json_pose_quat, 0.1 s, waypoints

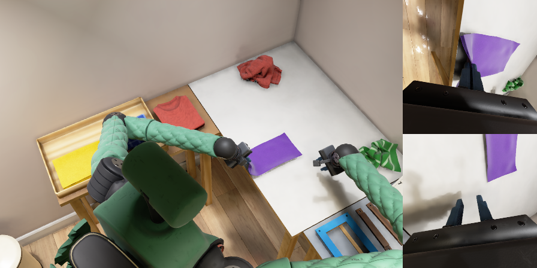R 780 -150 97, 15 40 -91, 32 85 42, 30. L 622 109 48, 50 -19 -85, 79 -30 53, 2. Base. Camera -187 -426 1620, 41 40 -82, 67 -75 -4
{"right": {"position": [0.780, -0.150, 0.097], "rotation": [0.039, 0.173, 0.961, 0.213], "gripper": 0.030}, "left": {"position": [0.622, 0.109, 0.048], "rotation": [0.230, 0.790, 0.547, 0.156], "gripper": 0.002}, "base": [0.000, 0.000, 0.000]}

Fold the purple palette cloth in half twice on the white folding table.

{"right": {"rotation": [0.039, 0.173, 0.960, 0.216]}, "left": {"position": [0.650, 0.094, 0.088], "rotation": [0.150, 0.808, 0.560, 0.102], "gripper": 0.001}}
